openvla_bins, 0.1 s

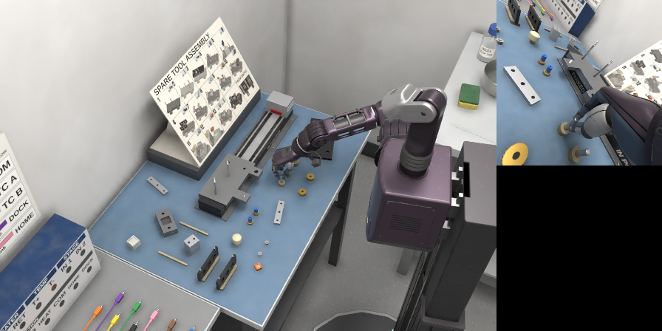R 105 32 1955, -3 66 75, -100 1 -5, 0, tips 13 32 105, 13 48 106, 6 37 59, -8 34 53, -18 33 48. Base. Camera 2391, -2 -66 -75

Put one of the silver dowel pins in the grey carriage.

128 126 125 128 128 128 0 128 128 128 128 128 128 128 128 127 128 128 128 128 128 128 128 128 128
